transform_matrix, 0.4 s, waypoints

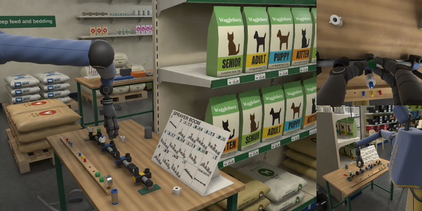R 520 -670 957, -9 -8 -99, -69 -72 12, 13, tips 0 -13 176, 15 22 178, -15 22 177. Base. Camera -946 -1317 1584, 93 23 -28, 24 -97 -1
matrix: 0.722 -0.686 -0.087 0.520 -0.692 -0.718 -0.080 -0.670 -0.008 0.118 -0.993 0.957; gripper: 0.013; thumb: 0.000 -0.013 0.176; index: 0.015 0.022 0.178; middle: -0.015 0.022 0.177
base: 0.000 0.000 0.000

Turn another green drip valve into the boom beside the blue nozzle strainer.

matrix: 0.714 -0.695 -0.089 0.520 -0.700 -0.709 -0.081 -0.670 -0.007 0.120 -0.993 0.951; gripper: 0.000; thumb: 0.000 -0.005 0.172; index: 0.015 0.014 0.175; middle: -0.015 0.017 0.175
base: 0.000 0.000 -0.001
